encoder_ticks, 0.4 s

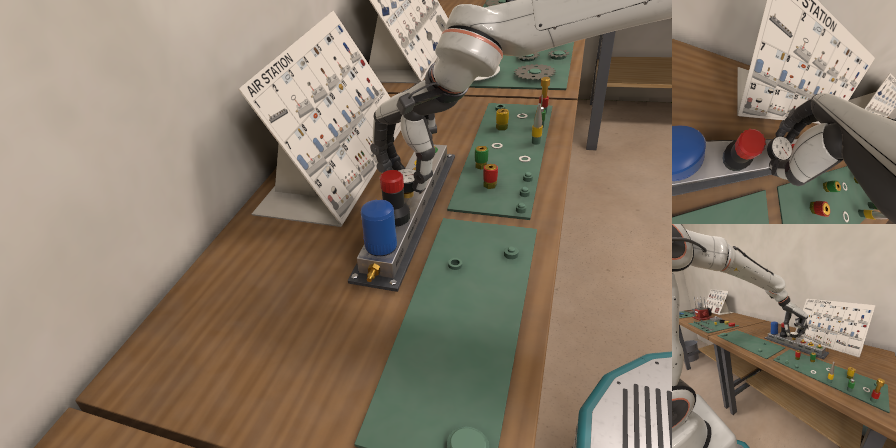R joints -5 6 99 -44 57 37, 663 -7 75, 0 1 -100, 84 -54 0, 42, tips 22 35 176, 34 98 178, 9 98 177, -15 60 80, -31 60 72. Torso joints 249. Base. Camera 396 801 598, 38 -72 -58, -92 -37 -13
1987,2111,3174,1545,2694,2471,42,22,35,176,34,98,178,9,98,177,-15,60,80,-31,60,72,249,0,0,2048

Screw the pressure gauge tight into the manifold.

1926,2193,3073,1360,2958,2718,28,22,36,176,34,98,178,10,98,178,-15,61,79,-31,60,72,249,0,0,2048
